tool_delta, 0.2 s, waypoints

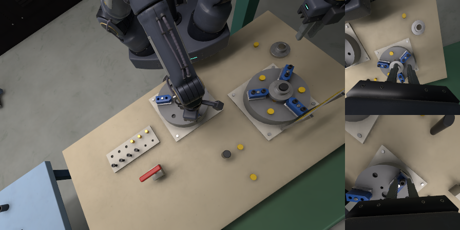R -29 633 200, 1 100 1, -20 1 -98, 24. L 327 471 383, -1 100 0, 99 1 13, 24. Base. Camera 763, -18 94 29, 98 19 0

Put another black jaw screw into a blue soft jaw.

R500500500500500487500 L500500500 B500500500
